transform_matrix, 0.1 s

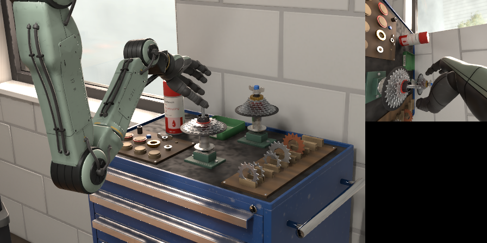R 545 256 186, 67 -25 -70, 45 89 11, 100, tips 19 17 149, 27 118 151, 6 155 142, -19 152 134. Base. Camera -190 -1109 656, 42 85 -33, 89 -46 -5
matrix: -0.596 0.449 0.666 0.545 0.392 0.886 -0.246 0.256 -0.701 0.115 -0.704 0.186; gripper: 0.100; thumb: 0.019 0.017 0.149; index: 0.027 0.118 0.151; middle: 0.006 0.155 0.142; ring: -0.019 0.152 0.134
base: 0.000 0.000 0.000

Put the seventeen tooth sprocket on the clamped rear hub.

matrix: -0.593 0.496 0.635 0.549 0.450 0.857 -0.249 0.252 -0.668 0.138 -0.731 0.189; gripper: 0.104; thumb: 0.019 0.016 0.148; index: 0.027 0.121 0.150; middle: 0.006 0.160 0.140; ring: -0.019 0.155 0.133
